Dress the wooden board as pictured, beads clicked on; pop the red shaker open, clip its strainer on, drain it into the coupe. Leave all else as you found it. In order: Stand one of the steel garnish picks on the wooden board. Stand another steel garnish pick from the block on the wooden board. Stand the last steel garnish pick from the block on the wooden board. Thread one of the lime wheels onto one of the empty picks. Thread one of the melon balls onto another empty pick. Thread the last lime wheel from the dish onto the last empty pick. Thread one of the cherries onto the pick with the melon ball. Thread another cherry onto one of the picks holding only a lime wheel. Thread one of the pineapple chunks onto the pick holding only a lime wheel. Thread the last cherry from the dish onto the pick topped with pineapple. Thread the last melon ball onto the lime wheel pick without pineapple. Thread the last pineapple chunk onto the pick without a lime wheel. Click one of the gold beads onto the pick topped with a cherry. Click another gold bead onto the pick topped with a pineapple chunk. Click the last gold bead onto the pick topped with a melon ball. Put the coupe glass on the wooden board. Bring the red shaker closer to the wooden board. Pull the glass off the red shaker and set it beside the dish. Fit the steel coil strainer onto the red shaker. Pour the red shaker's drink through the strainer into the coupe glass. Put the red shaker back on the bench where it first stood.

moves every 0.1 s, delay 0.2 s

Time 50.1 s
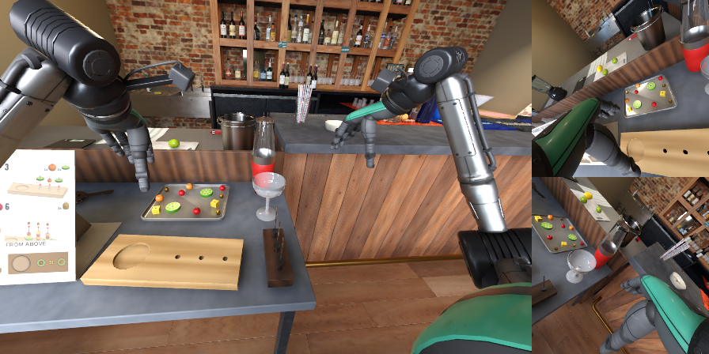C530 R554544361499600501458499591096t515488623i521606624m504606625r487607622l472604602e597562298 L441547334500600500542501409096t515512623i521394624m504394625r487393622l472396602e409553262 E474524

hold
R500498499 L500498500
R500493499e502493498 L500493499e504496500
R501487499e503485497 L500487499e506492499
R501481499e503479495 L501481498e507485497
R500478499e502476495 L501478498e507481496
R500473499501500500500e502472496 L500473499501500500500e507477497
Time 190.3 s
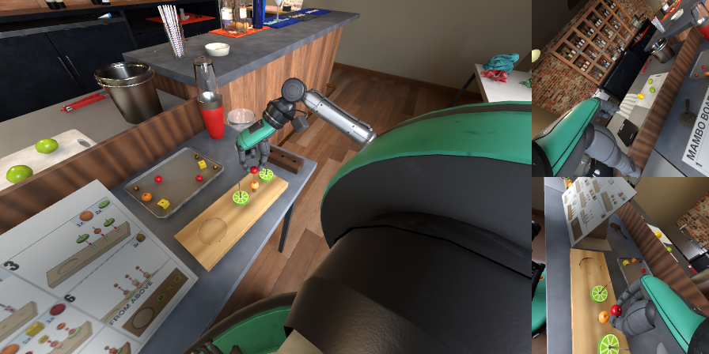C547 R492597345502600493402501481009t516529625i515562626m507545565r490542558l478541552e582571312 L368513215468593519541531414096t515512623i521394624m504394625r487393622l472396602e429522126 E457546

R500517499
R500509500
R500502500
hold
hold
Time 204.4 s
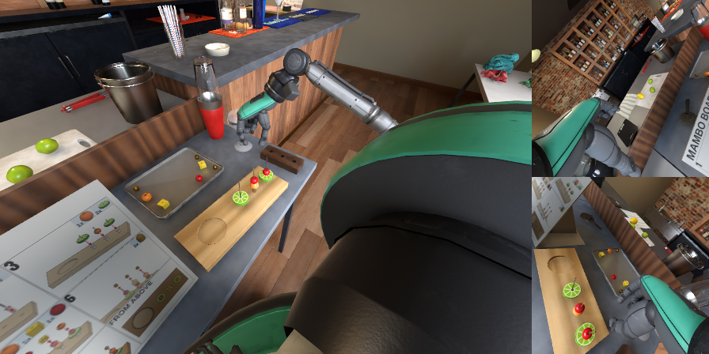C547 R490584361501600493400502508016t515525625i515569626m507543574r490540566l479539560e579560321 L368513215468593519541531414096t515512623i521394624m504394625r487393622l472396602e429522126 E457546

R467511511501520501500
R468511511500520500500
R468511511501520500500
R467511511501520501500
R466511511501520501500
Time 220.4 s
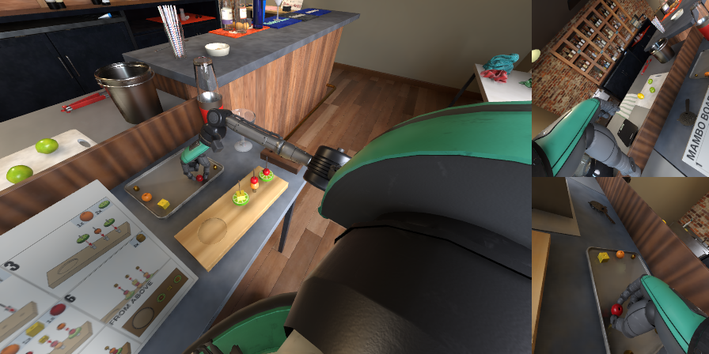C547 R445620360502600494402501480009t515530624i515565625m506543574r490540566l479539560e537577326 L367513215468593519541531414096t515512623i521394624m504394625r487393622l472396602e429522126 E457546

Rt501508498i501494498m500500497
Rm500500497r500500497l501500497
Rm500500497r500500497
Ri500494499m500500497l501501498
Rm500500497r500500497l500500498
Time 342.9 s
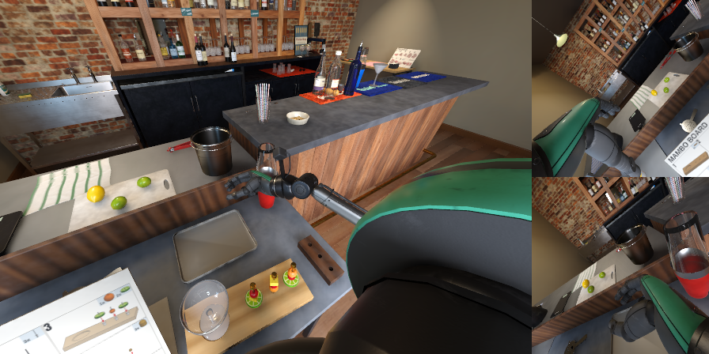C539 R474597354410536477482517597035t515521625i524572626m507572625r490540566l478539560e587587286 L364516233471593522530531410096t515512623i521394624m504394625r487393622l472396602e413525136 E464539

R546514520505505505500
R544516518507508508500
R541517516508510511500
R538520516508511512500
R535522517508511512500
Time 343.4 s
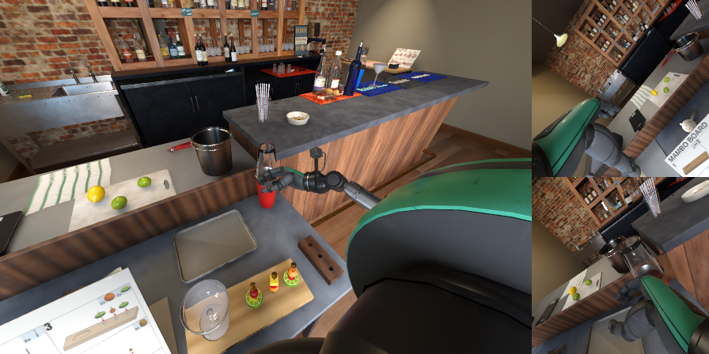C539 R499603366407534485488511599035t515521625i524572626m507572625r490540566l478539560e593585278 L364516233471593523530531410096t515512623i521394624m504394625r487393622l472396602e413525136 E464539

R533527519507512512500
R531532522506512512500
R526536525503512510500
R521538527501512509500
R516537527499512507500
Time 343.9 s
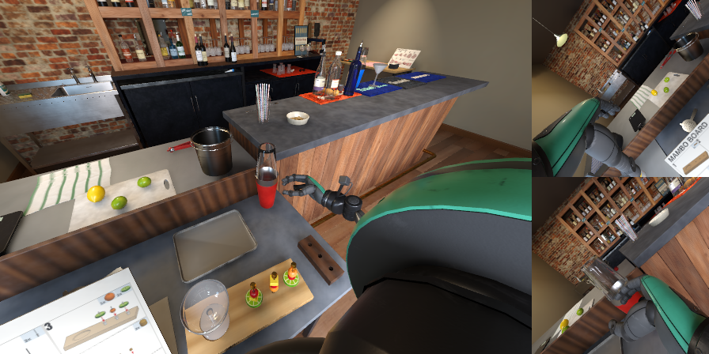C539 R518615377401513508508497600035t515521625i524572626m507572625r490540566l478539560e574601266 L364516233471593523530531410096t515512623i521394624m504394625r487393622l472396602e413525137 E464539

R511534525499511505500
R502525520499508504500
R493516515499506503500
R488507511
R486502506
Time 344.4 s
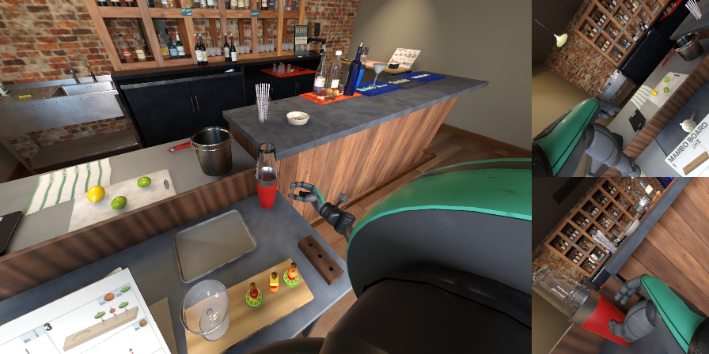C539 R525633390404500527527499596035t515521625i524572626m507572625r490540566l478539560e557606276 L364516233471593522530531410096t515512623i521394624m504394625r487393622l472396602e413525136 E464539

R491500503
R497500501
hold
hold
Rt500499500i500502500m499501500
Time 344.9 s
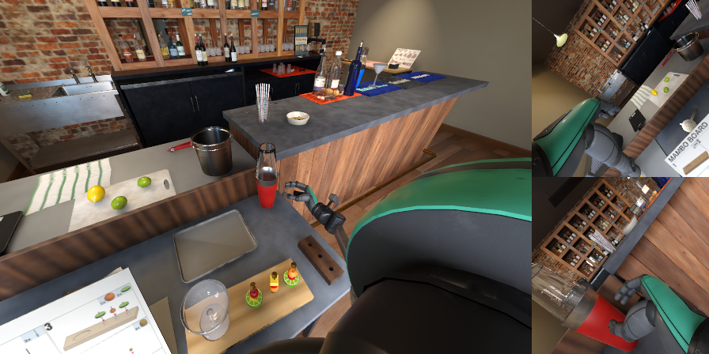C539 R520635394404500529529500596035t515521625i524572626m507572625r490540566l478539560e553606279 L364516233471593522530531410096t515512623i521394624m504394625r487393622l472396602e413525137 E464539

Rt500492501i499510501m499506501r500500503l501499501
Rt500480502i498518502m499517502r499502527l502497513
Rt501474500i498527499m499525501r497527551l499509538
Rt500475497i498524497m498522500r496559550l493541546
Ri499514497m498518498r499558527l491565527
Ri499506498r500540504l492552505
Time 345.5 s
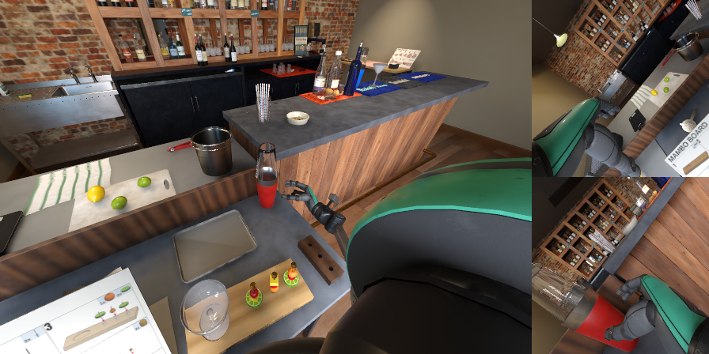C539 R520635394404500529529500596072t515503627i522591627m506588627r489543595l480536577e553606279 L364516233471593522530531410096t515512623i521394624m504394625r487393622l472396602e413525137 E464539

Rr501517498l499523495
Rl501507497
R498499500499500498500
R494498500499500496500l501503498
R489497501498500494500l500503499
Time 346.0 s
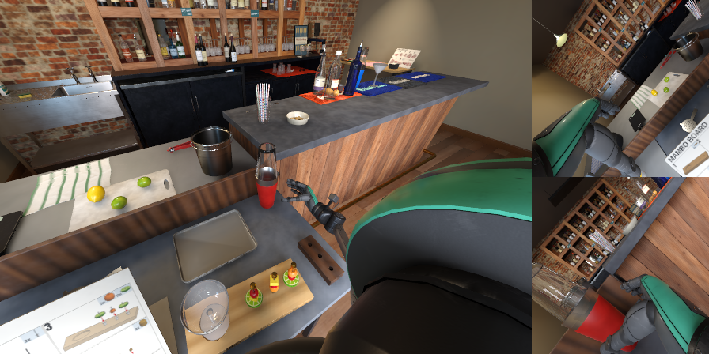C539 R520635394404500529529500596096t515488623i521603625m504606625r488606622l471600604e553606279 L364516233471593522530531410096t515512623i521394624m504394625r487393622l472396602e413525137 E464539

R483496502498500492500
R477497504498500493500e506499499
R473500506
R471501508
R470501509l500499501
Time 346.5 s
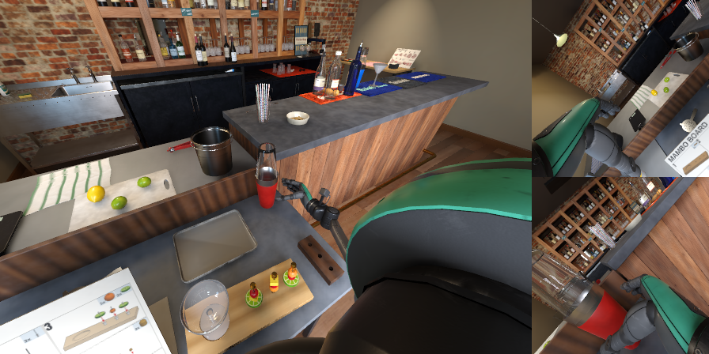C539 R513634395405511529530500596096t515488623i521603625m504606625r488607622l472604602e555606277 L364516233471593522530531410096t515512623i521394624m504394625r487393622l472396602e413525137 E464539

R473501508500500499500
R479501506l501500500
R487500504l500501500
hold
hold
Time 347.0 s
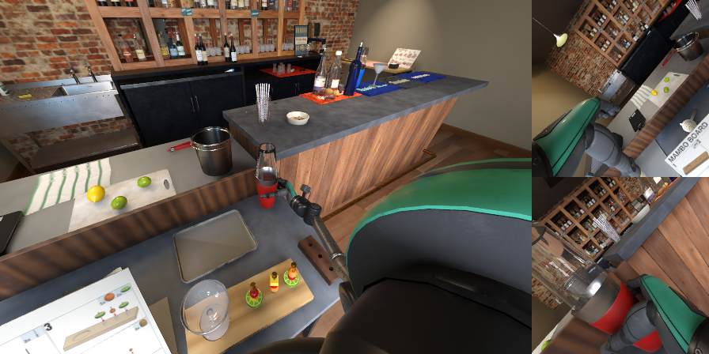C539 R498634399405512529530500596096t515488623i521604625m504606625r488607622l472604603e547606282 L364516233471593522530531410096t515512623i521394624m504394625r487393622l472396602e413525136 E464539

Ri501503499
hold
Ri501503499
Ri500502499
Rt500510502i499500500m500495500r500495500l501496502
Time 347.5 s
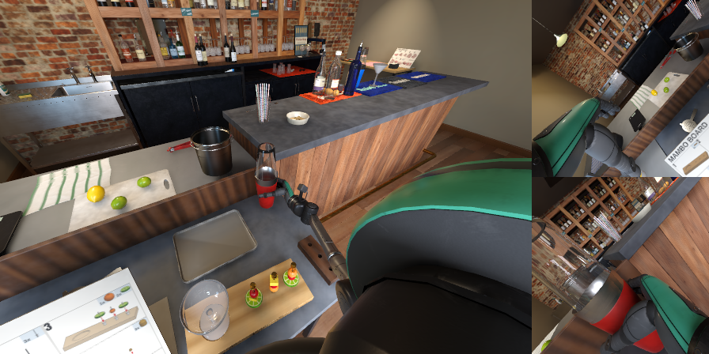C539 R497634399405513529529500596096t515488623i521606624m504606625r488607622l472605602e547606282 L364516233471593522530531410096t515512623i521394624m504394625r487393622l472396602e413525136 E464539

R500500500
Rm500495500r500496500
Rt500504500m500495500r500496500
Rt500503499i500499500m500495500r500496500
Rm500495500r500496500l499503499
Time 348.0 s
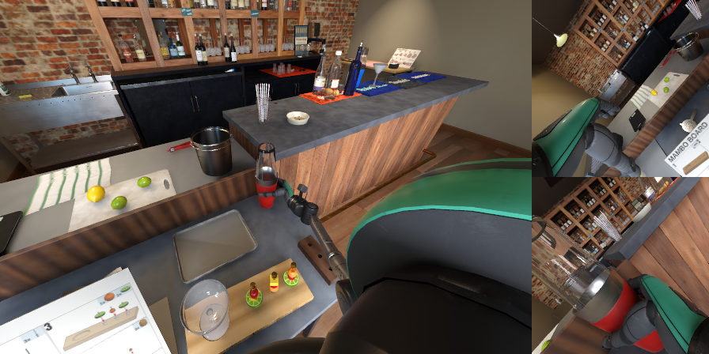C539 R497635399405513529529500596091t515498625i521606624m504601625r488602622l472601604e547606282 L364516233471593522530531410096t515512623i521394624m504394625r487393622l472396602e413525137 E464539

Rt500504500m500495500r500496500l499504498
Rt500506500m500495500r500496500
Rt500507500m500495500r500496500
Rt500507501i500493502m500499500r500497500
Rt501519500i500485503m500495500l501499501
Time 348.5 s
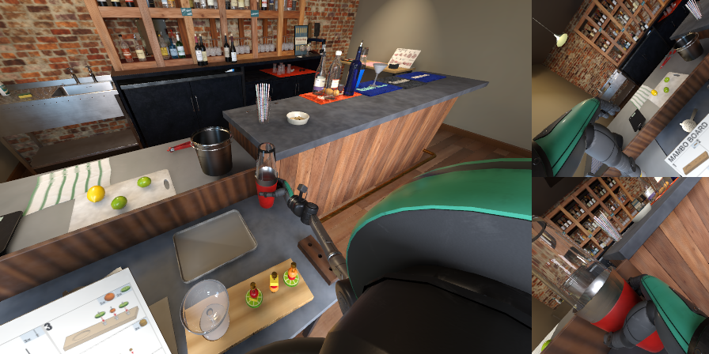C539 R497634399405513529529500596083t515502624i521605624m504594625r488595622l471604602e547606282 L364516233471593522530531410096t515512623i521394624m504394625r487393622l472396602e413525137 E464539

Rt502533497i500480503m500491499r500496500
Rt502537495i500482502m500489499r500495500
Rt502537494m500487499r500494500l500498501
Rt502537494l500498501
Rl500498501
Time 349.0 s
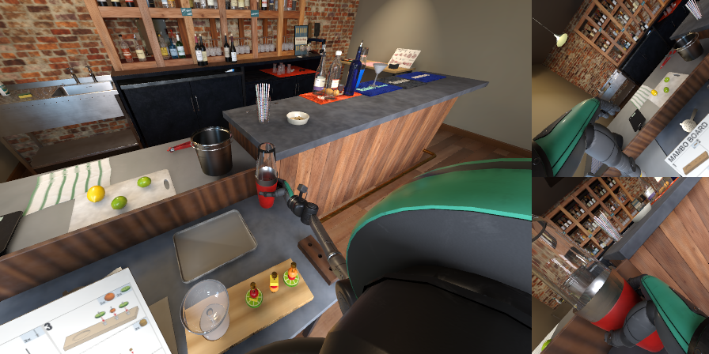C539 R497635399405512529529500596075t515505625i521596626m504593625r488593622l472603603e547606282 L364516233471593522530531410096t515512623i521394624m504394625r487393622l472396602e413525137 E464539

Rr500494500l500497501
R500495501
R500486501l499497501
R500476500l499497501
R500469499t505537494l499497501
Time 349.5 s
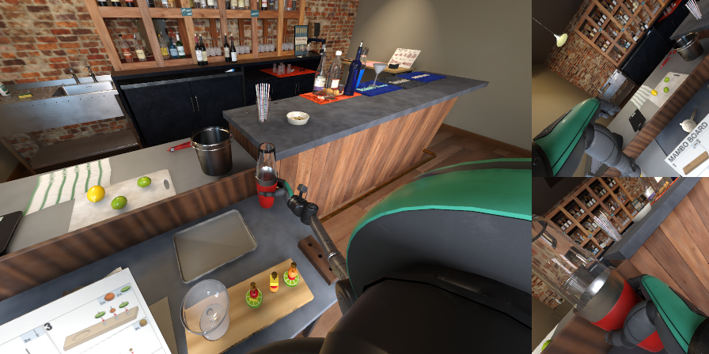C539 R497634399405513529530500596075t514505624i520596626m503593625r487593621l473595607e547606282 L364516233471593522530531410096t515512623i521394624m504394625r487393622l472396602e413525136 E464539

R497467494500497500500l499500500
R492469488500495500500
R486474481500492500500
R481478475500489500500e523493498
R482484475500489500500e517495498
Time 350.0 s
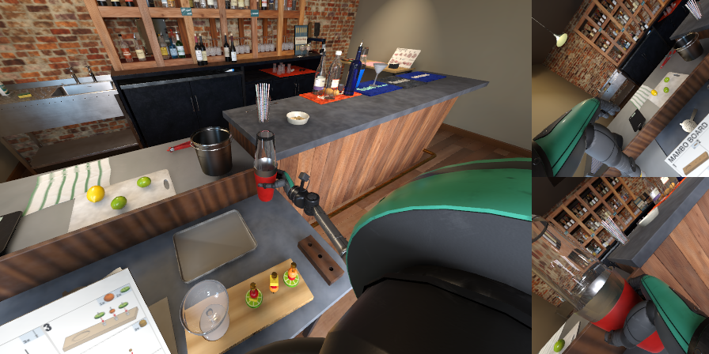C539 R495619396404513525525500597075t515504624i520596626m503593625r487592621l473591609e561604280 L364516233471593522530531410096t515512623i521394624m504394625r487393622l472396602e413525136 E464539

R486492479500491500500e508498497
R491501486501494501500e498502497
R495508493501496501500
R499510498
R500505499
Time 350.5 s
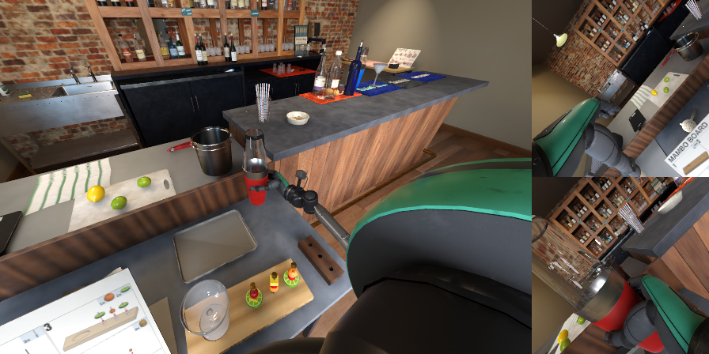C539 R487615385401512510511500599075t514504624i520596626m503593625r487592621l473591609e565603278 L364516233471593522530531410096t515512623i521394624m504394625r487393622l472396602e413525136 E464539

hold
hold
hold
hold
hold
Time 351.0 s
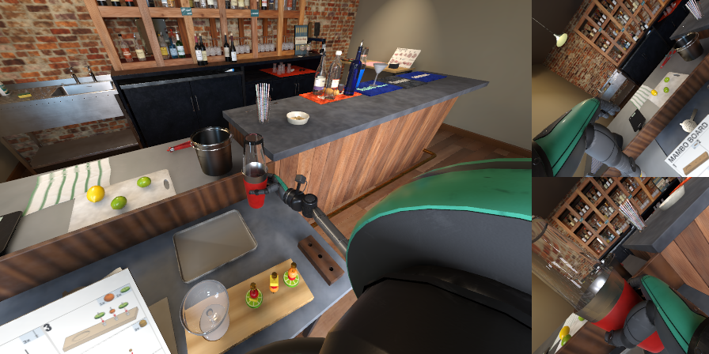C539 R487618385401512509509500600075t514504624i520596626m503593625r487592621l473591608e563604278 L364516233471593522530531410096t515512623i521394624m504394625r487393622l472396602e413525136 E464539

B499504492
B498512477
R500498499i501487502r501494501l500502499 B496520461
B495526448
B494531438
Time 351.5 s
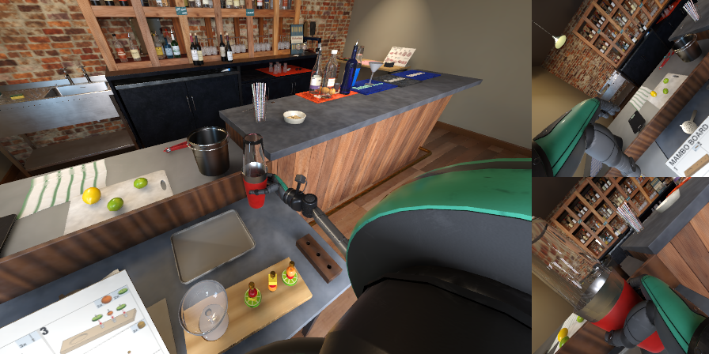C539 R487619384401512509509500600075t514504624i520596626m503593625r487592621l473591608e562604277 L364516233471593522530531410096t515512623i521394624m504394625r487393622l472396602e412525135 E464539

B494534432
B494535430
B495534432
B495530439
B496524450
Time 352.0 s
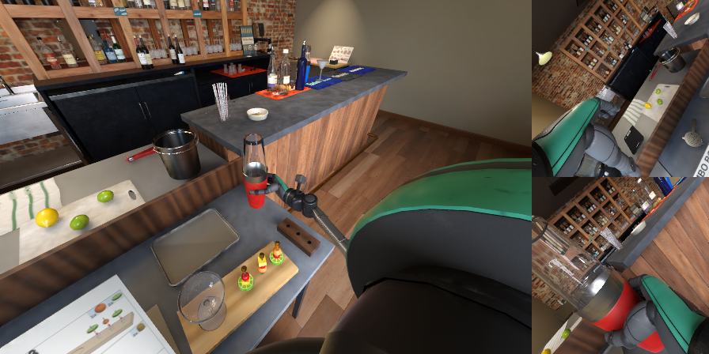C539 R487618385401512509509500600075t514505624i520596626m503593625r487592622l473592608e563604279 L364516233471593523530531410096t515512623i521394624m504394625r487393622l472396602e413525137 E464539

B497518465
B498510481
hold
hold
hold
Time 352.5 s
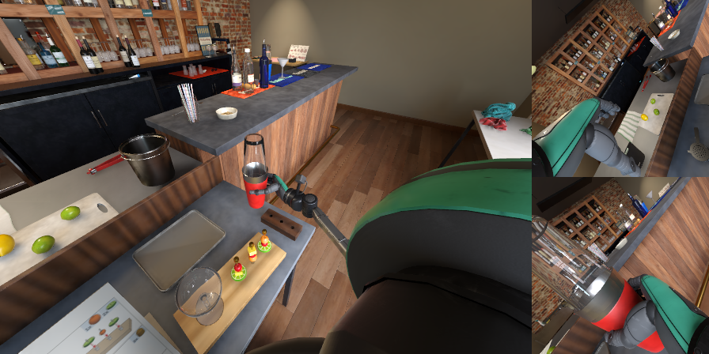C539 R487618385401512509509500600075t514505624i520596626m503593625r487592622l473592608e563604279 L364517233471593522530531410096t515512623i521394624m504394625r487393622l472396602e414525137 E464539

hold
Rm502488500r500495500l498502499
hold
hold
hold
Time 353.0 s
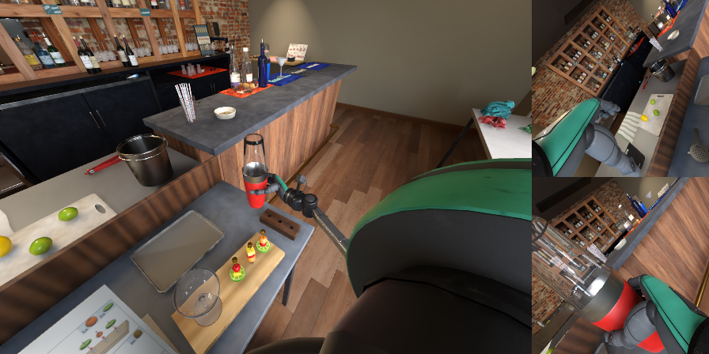C539 R487618385401512509509500600075t514505624i520596626m503593625r487592622l473592608e562604278 L364516233471593522530531410096t515512623i521394624m504394625r487393622l472396602e413525136 E464539

hold
R500498499
R497493494500498500500
R493489487500495500500
R487491477500491499500
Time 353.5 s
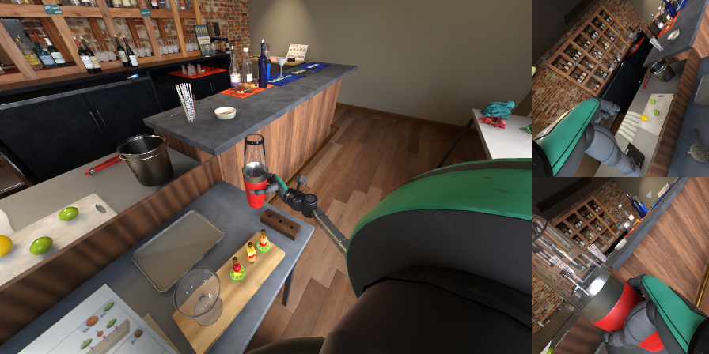C539 R487618385401512509509500600075t514505624i520597626m504593626r487593622l472592608e562604278 L364516233471593522530531410096t515512623i521394624m504394625r487393622l472396602e413525136 E464539

R481498468500487499500
R476505464501485500500
R475511466501485500500m500487499l500503499
R480519476500488500500
R488525486500491500500
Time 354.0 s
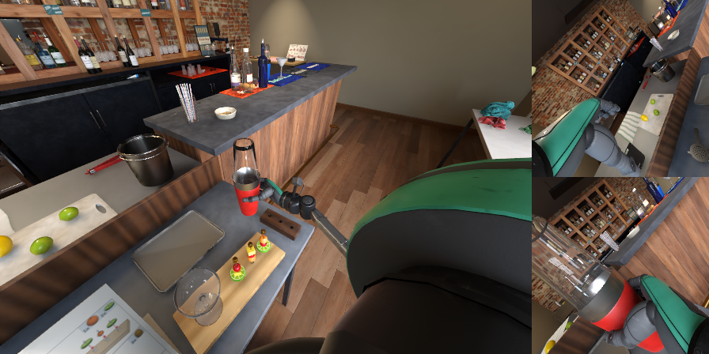C539 R479617372401512491491500600075t514505624i520597626m504593626r487593622l472592608e565604276 L364516233471593522530531410096t515512623i521394624m504394625r487393622l472396602e413525136 E464539

R495525494l500498501
R499519498
R501510500500500500500
hold
Rt506537495l500498501
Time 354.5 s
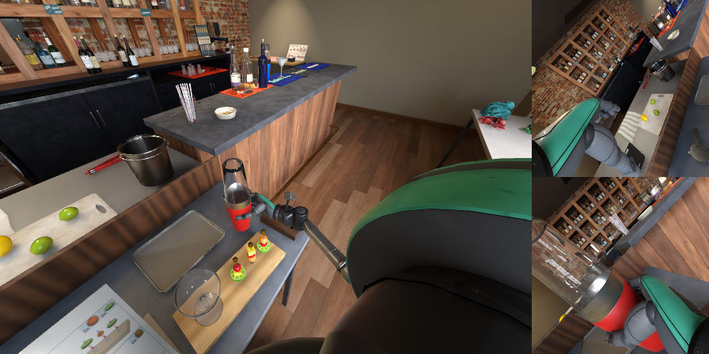C539 R473629364403512478478500597075t513505624i520597626m503593626r487593622l472592608e558606276 L364516233471593522530531410096t515512623i521394624m504394625r487393622l472396602e413525136 E464539

R500498499
hold
hold
Rr501494500l500501500
hold
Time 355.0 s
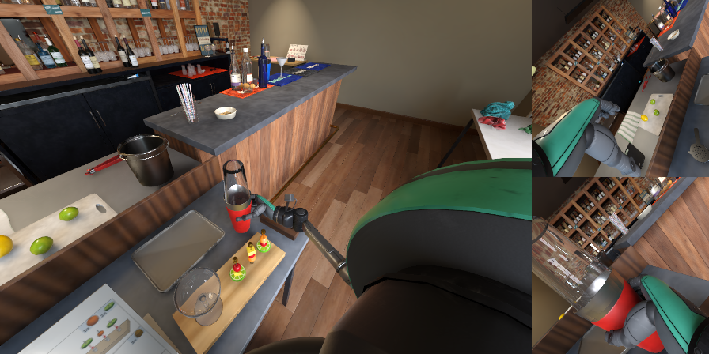C539 R473630364403512478478500597075t515505624i520597626m503593626r487593622l472591609e557606276 L364516233471593522530531410096t515512623i521394624m504394625r487393622l472396602e413525136 E464539

hold
R501503499
R500509499
R500510499
R500507499
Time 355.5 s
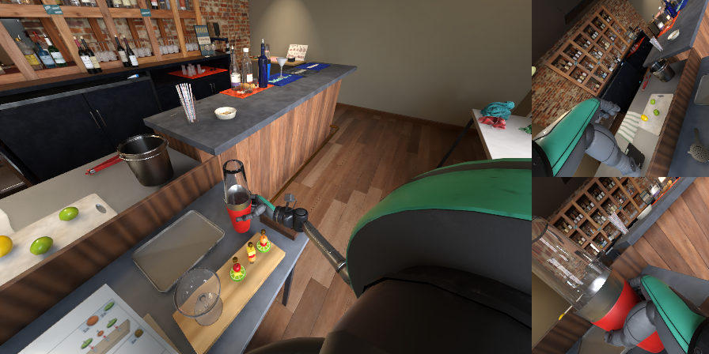C539 R473631364403512478478500597075t515505624i520597626m503593626r487592622l472591608e557606276 L364516233471593522530531410096t515512623i521394624m504394625r487393622l472396602e413525136 E464539

R501504499
hold
hold
R500500500t503538494i500487501m501488499l499501500
L501500501
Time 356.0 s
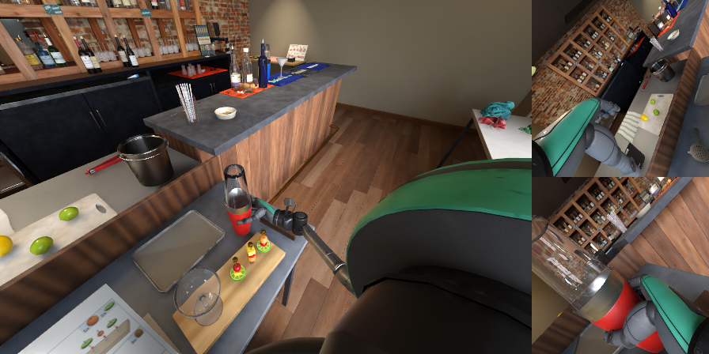C539 R473634364403512478478500597075t515505624i520597626m503593626r488592622l473591608e555606276 L364516233471593522530531410096t515512623i521394624m504394625r487393622l472396602e413525136 E464539

Rl500499500 L505499509499502499500
L510498519499504498500
Rt502537494i500489502l500501500 L516500532498505497500
L521503542498507496500
L524506547498508495500
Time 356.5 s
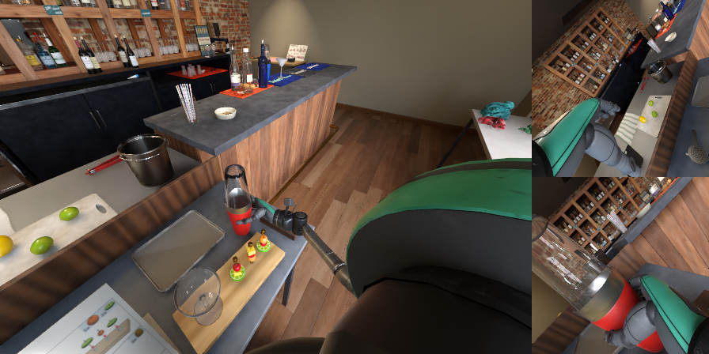C539 R473634364403512478478499597074t515505624i520596625m504593626r488592622l472591608e555606276 L367516239473594522527530409096t515512623i521394624m504394625r487393622l472396602e406524141 E464539

L525508548498507496500
L525509549498507496500
L525509549498508496500
L526509550498508496500e468524571
L528510550498508497500e481513563
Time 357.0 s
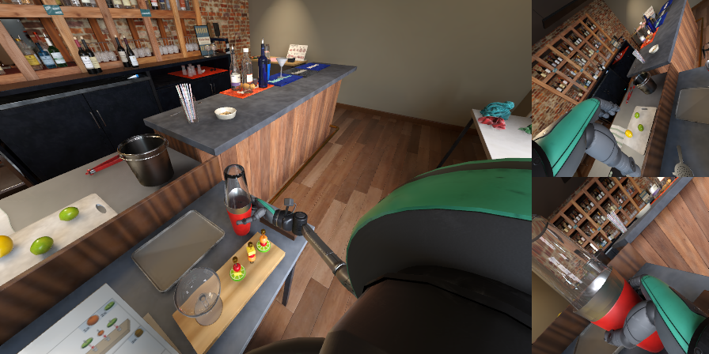C539 R473634364403512478478500597075t515505624i520597626m504593626r488592622l472592608e555606276 L379519261483596521518524405096t515512623i521394624m504394625r487393622l472396602e387531162 E464539

L529510548498508497500e489508559
Re502500501 L529511547498508497500
L530512546499508498500
L530515546498508499500
L531514545498508500500
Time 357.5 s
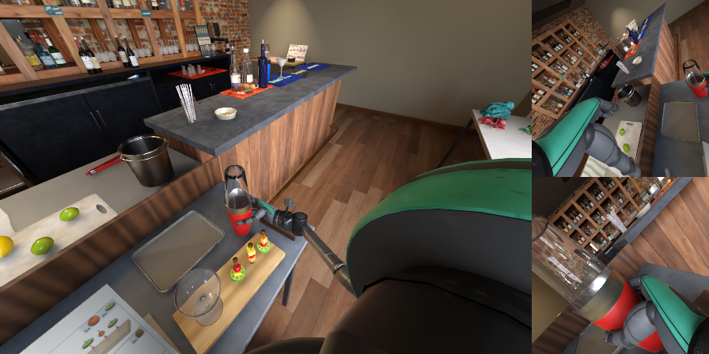C539 R473635364403512478478500597075t515505624i520597626m504593626r488592622l472592608e555606276 L395526287493598518505519402096t515512623i521394624m504394625r487393622l472396602e377540197 E464539

L533515543499508501500
L535517540499508502500e509499536
L537519538498507503500e511498536
L538521536498507504500e513501535
L540524534498507505500e517504537
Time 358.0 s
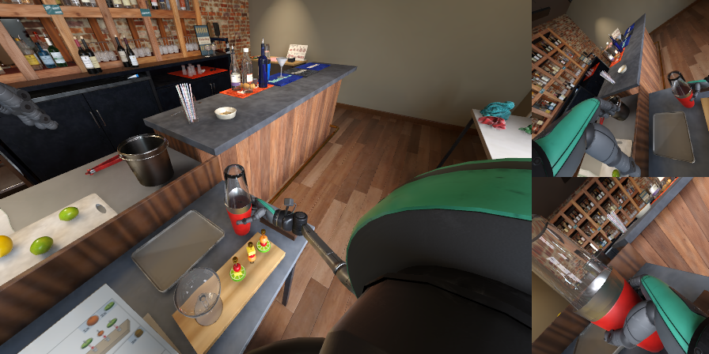C539 R473635364403512478478500597075t515505624i520597626m504593626r488592622l472592608e555606276 L414535312494599514489514402096t515512623i521394624m504394625r487393622l472396602e382541225 E464539

Rt501537494 L540523532499505505500e518503534
L540525532498503504500e520502533
L539526531498501502500
L539526532498500500500
L538526532498499498500
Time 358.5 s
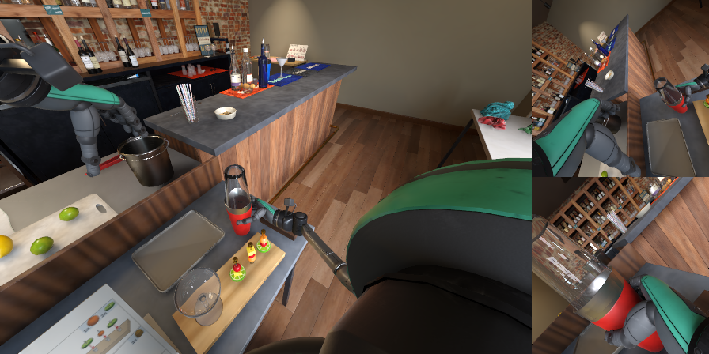C539 R473635364403512478478500597075t515505624i520597626m504593626r488593622l472592608e555606276 L433546328488599511480508402096t515512623i521394624m504394625r487393622l472396602e390542240 E464539

L537527532498498498500
L537527533498497497500
L537527533499496496500
L537528533499495495500e533502522
L536529532498495495500e532494519
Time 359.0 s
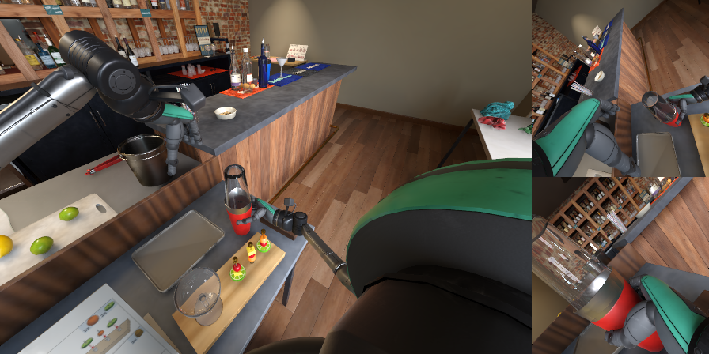C539 R473634364403512478478500597075t515505624i520597626m504593626r488593622l472592608e555606276 L454560345490599505482503402096t515512623i521394624m504394625r487393622l472396602e406544257 E464539

L533529530498496495500e530485517
L529528528499496495500e529485514
L521523521500497496500e524489511
L513516513500499497500e515491506
L504508506
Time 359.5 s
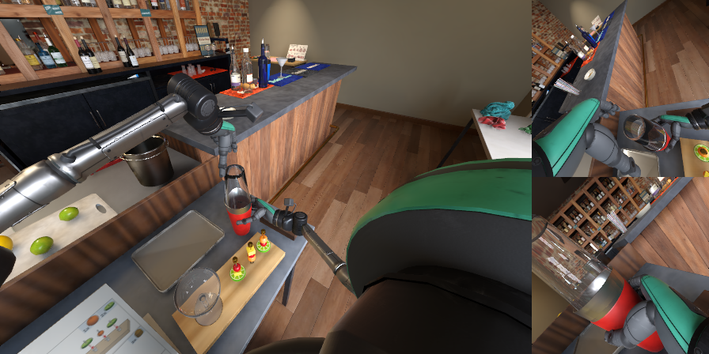C539 R473634364403512478478500597075t515505624i520597626m504593626r488593622l472592608e555606276 L473575361497600500490500401096t515512623i521394624m504394625r487393622l472396602e424539267 E464539

L499502502
hold
hold
L499507501
L497515501500499500500e498503499
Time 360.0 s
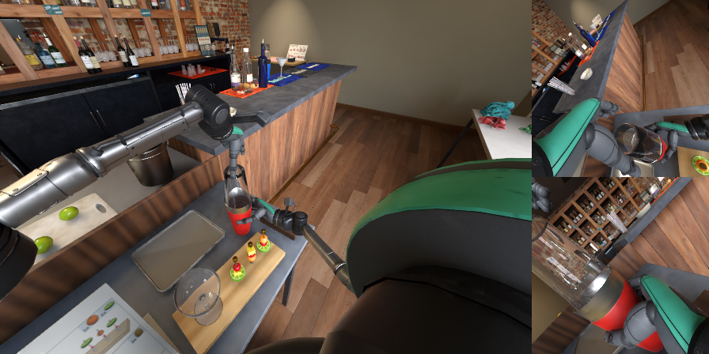C539 R473634364403512478478500597075t515505624i520597626m504593626r488593622l472592608e555606276 L477579364500600500490500400096t515512623i521394624m504394625r487393622l472396602e429537269 E464539

L497519500e497505498
L498518500e499507500
L499519500e499510498
L499519500e499509498
L500515501
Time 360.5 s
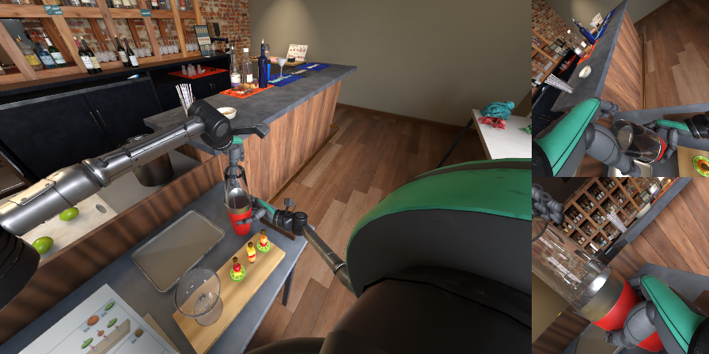C539 R473634364403512478478500597075t515505624i520597626m504593626r488593622l472592608e555606276 L476587364500600500491500400096t515512623i521394624m504394625r487393622l472396602e428539268 E464539

L500515500
hold
Ri501489501r500493501 L500502500
hold
hold
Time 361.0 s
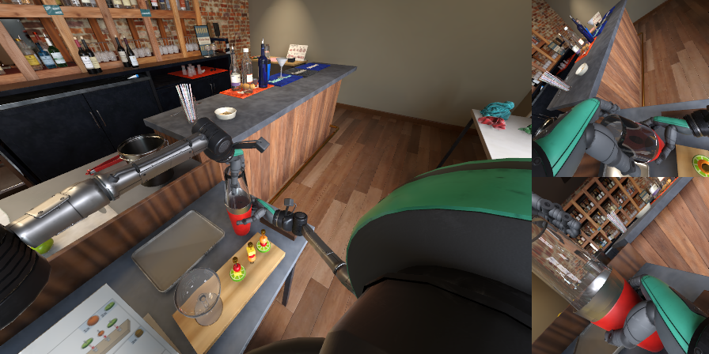C539 R473635364403512478478500597075t515505624i520597626m504593626r488593622l472592608e555606276 L476595364500600500491500400096t515512623i521394624m504394625r487393622l472396602e428543268 E464539

Lt500498501i500502501m500503500r500503500l500502501
Lt500496501i500505501m500505500r500505500l500503502
Lt500496501m500505500r500505500
Lt500494501i500506500m500505500r500505500
Lt500494500i500505500m500505500r500505500l500503502
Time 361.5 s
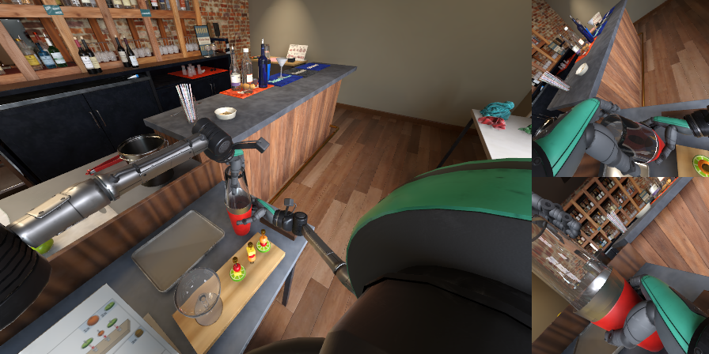C539 R473635364403512478478500597074t515505624i521596625m504593625r488593622l472592608e555606276 L476595365500600500491500400096t515510624i521397625m504396625r488396622l472397603e428543268 E464539

Lt500495500i500505500m500505500r500505500l500504502
Lt500496500i500505500m500505500r500505500
Lt500495500i500505500m500505500r500505500l500502501
Lt500495500i500505500m500505500r500505500l500502501
Lt500495500i500505500m500505500r500505500
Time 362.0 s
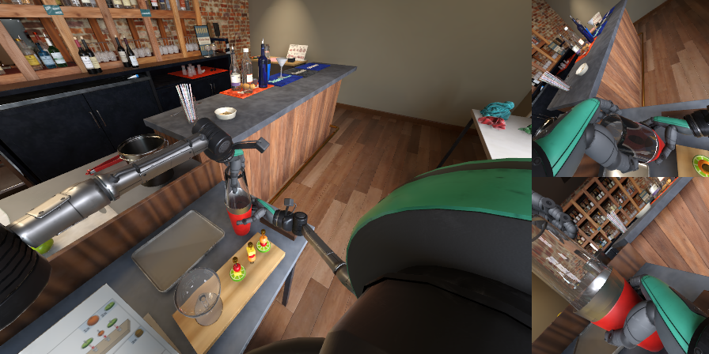C539 R473635364403512478478500597074t515505624i521596625m504593625r488593622l472592608e555606276 L476595365500600500491500400082t515502624i521406625m504404625r488404622l472402606e429543268 E464539

Lt500495500i500505500m500505500r500505500l501503501
Ri500490502m500487499r500494501 Lt500495500i500505500m500505500r500505500l501504502
Lt500496500i500505500m500505500r500505500
Lt500496500i500505500m499500500r500505500l500504502
Rr501495500 Lt500496500i501500500m500499500r500505500l500508501
